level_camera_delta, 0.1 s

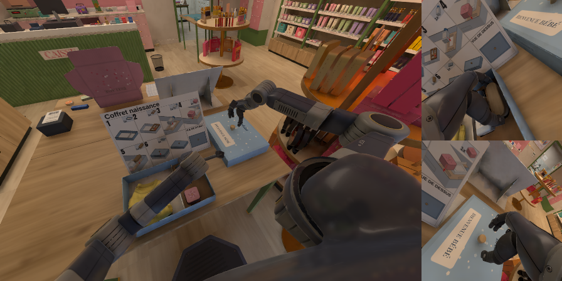R 125 469 551, 0 100 0, -41 0 91, 58, tips 15 10 124, 24 83 125, 6 83 125, -10 41 66, -22 39 60. L -80 575 333, 0 100 0, 41 0 -91, 83, tips 15 1 124, 23 -98 125, 6 -95 125, -10 -43 56, -22 -42 51. Base. Head -26 49. Camera 616, 0 75 66, 100 0 0

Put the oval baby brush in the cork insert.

R500500500500500500499t500500500i500500500m500500500r500500499l500500500 L500505500500500500485t501483501i498510501m501507500r500501500l501500500 B500500500
